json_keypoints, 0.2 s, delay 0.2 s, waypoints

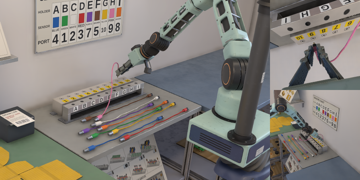R 693 -139 114, 71 1 -70, 0 100 1, 13. Base. Camera -614 1305 855, 59 -70 -39, -74 -67 9
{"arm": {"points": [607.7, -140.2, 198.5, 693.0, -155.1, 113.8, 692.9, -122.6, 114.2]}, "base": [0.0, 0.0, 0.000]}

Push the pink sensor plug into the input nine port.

{"arm": {"points": [607.0, -141.4, 198.4, 692.2, -150.3, 113.8, 692.1, -129.9, 114.0]}, "base": [-0.5, -0.1, 0.000]}
